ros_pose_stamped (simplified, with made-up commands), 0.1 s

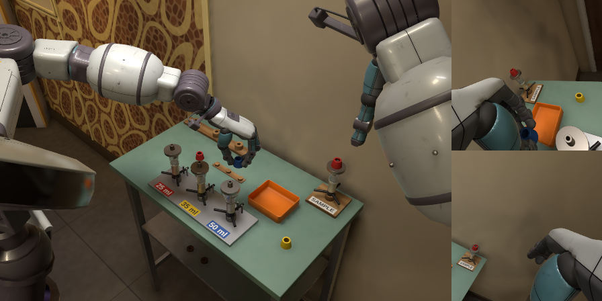R 678 -143 545, 0 0 -100, 100 0 0, 119, tips 21 -13 152, 30 130 154, 6 130 155. L 699 246 197, 1 0 -100, -80 60 -1, 19, tips 21 -37 153, 34 -75 155, 9 -77 154. Base. Camera 120 -386 934, 50 59 -63, 75 -66 -2
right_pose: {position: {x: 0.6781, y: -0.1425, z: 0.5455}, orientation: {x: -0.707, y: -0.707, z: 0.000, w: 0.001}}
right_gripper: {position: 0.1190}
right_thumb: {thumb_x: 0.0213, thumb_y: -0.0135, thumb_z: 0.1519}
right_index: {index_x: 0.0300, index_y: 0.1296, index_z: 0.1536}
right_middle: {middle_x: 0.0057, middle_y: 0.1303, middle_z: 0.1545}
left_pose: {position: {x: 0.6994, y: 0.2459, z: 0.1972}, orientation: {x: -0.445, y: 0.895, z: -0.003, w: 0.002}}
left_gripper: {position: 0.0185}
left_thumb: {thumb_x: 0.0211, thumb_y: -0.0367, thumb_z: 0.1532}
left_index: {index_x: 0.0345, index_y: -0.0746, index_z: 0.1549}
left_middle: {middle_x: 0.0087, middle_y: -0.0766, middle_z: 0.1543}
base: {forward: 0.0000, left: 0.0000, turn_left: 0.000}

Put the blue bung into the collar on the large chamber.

right_pose: {position: {x: 0.6783, y: -0.1430, z: 0.5445}, orientation: {x: -0.707, y: -0.707, z: 0.000, w: 0.001}}
right_thumb: {thumb_x: 0.0213, thumb_y: -0.0134, thumb_z: 0.1520}
left_pose: {position: {x: 0.6599, y: 0.2244, z: 0.2085}, orientation: {x: -0.479, y: 0.878, z: -0.001, w: -0.003}}
left_gripper: {position: 0.0037}
left_thumb: {thumb_x: 0.0225, thumb_y: -0.0435, thumb_z: 0.1517}
left_index: {index_x: 0.0334, index_y: -0.0694, index_z: 0.1532}
left_middle: {middle_x: 0.0086, middle_y: -0.0750, middle_z: 0.1537}
base: {forward: 0.0000, left: -0.0001, turn_left: 0.000}
